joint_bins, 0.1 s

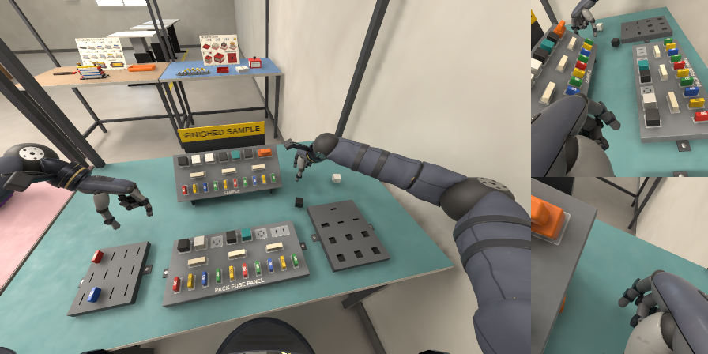R joints 77 36 -84 89 53 -61 64, 646 -123 69, -2 18 -98, 100 -2 -3, 41, tips 15 8 124, 15 85 125, 6 43 74, -10 40 66, -21 39 60. L joints 62 85 -64 100 130 -78 -43, 387 354 140, -37 -20 -91, -49 87 0, 42, tips 15 -8 124, 15 -86 125, 6 -44 74, -10 -40 66, -22 -39 59. Torso joints 687. Base. Head 0 45. Camera 132 0 551, 71 0 -71, 0 -100 0

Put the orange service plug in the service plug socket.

125 129 131 121 141 140 112 109 128 128 128 128 128 128 128 128 128 128 128 128 128 128 128 128 128 128 128 128 128 128 110 128 128 128 128 128 128 128 128 128 128 128 128 128 128 128 128 128 128 128 128 128
